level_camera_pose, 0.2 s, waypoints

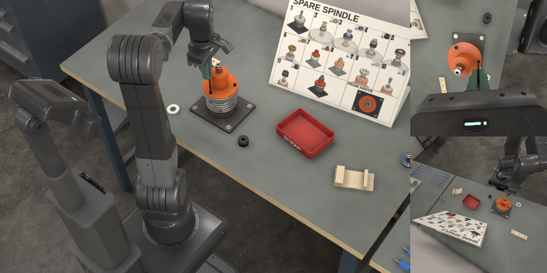R -92 1150 1147, 1 100 -1, -52 0 -85, 4. Base. Camera 1349, -7 78 62, 100 9 0
R477787537501600499448500415004 B500500500

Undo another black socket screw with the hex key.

R477787537500600499412500452000
